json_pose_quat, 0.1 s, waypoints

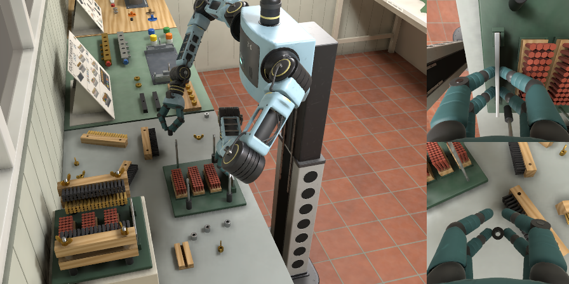R 366 -208 85, 36 60 -71, 86 -51 0, 12, tips 19 -14 131, 19 13 130, -19 16 132, -19 -16 132. L 204 78 64, 0 0 -100, 100 -3 0, 0, tips 19 7 130, 19 -8 130, -19 -8 131, -19 7 131. Base. Camera 564 1303 1115, -20 -78 -59, -97 25 -1
{"right": {"position": [0.366, -0.208, 0.085], "rotation": [0.186, -0.804, -0.457, -0.331], "gripper": 0.012, "thumb": [0.019, -0.014, 0.131], "index": [0.019, 0.013, 0.130], "middle": [-0.019, 0.016, 0.132], "ring": [-0.019, -0.016, 0.132]}, "left": {"position": [0.204, 0.078, 0.064], "rotation": [0.000, -0.716, -0.698, -0.001], "gripper": 0.000, "thumb": [0.019, 0.007, 0.130], "index": [0.019, -0.008, 0.130], "middle": [-0.019, -0.008, 0.131], "ring": [-0.019, 0.007, 0.131]}, "base": [0.000, 0.000, 0.000]}

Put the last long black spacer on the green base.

{"right": {"position": [0.367, -0.206, 0.089], "rotation": [0.188, -0.802, -0.461, -0.331], "gripper": 0.013, "thumb": [0.019, -0.015, 0.131], "index": [0.019, 0.015, 0.131], "middle": [-0.019, 0.015, 0.131], "ring": [-0.019, -0.015, 0.131]}, "left": {"position": [0.204, 0.078, 0.065], "rotation": [-0.001, -0.716, -0.698, 0.002], "thumb": [0.019, -0.010, 0.121], "index": [0.019, 0.023, 0.109], "middle": [-0.019, 0.024, 0.107], "ring": [-0.019, -0.023, 0.109]}}
